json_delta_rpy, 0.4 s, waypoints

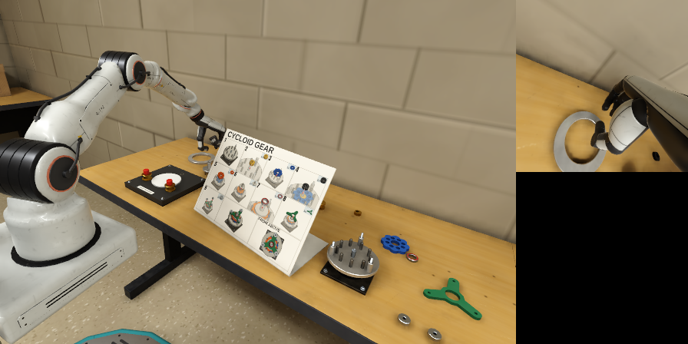R 867 154 39, 0 0 -100, 91 -42 0, 16, tips 24 40 154, 24 93 156, 9 62 105, -14 57 94, -30 55 85. Base. Camera -213 -624 565, 81 39 -43, 46 -89 5

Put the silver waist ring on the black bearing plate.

{"arm": {"position": {"x": 0.2, "y": -0.9, "z": -51.3}, "rotation": {"roll": 0.1, "pitch": -0.1, "yaw": -0.1}, "grip": 0.10, "thumb": {"thumb_x": 0.4, "thumb_y": 1.7, "thumb_z": -0.3}, "index": {"index_x": 0.2, "index_y": -3.3, "index_z": 0.1}, "middle": {"middle_x": 0.1, "middle_y": 0.3, "middle_z": 0.0}, "ring": {"ring_x": -0.2, "ring_y": 0.0, "ring_z": -0.4}, "little": {"little_x": 0.3, "little_y": 0.0, "little_z": -0.5}}}
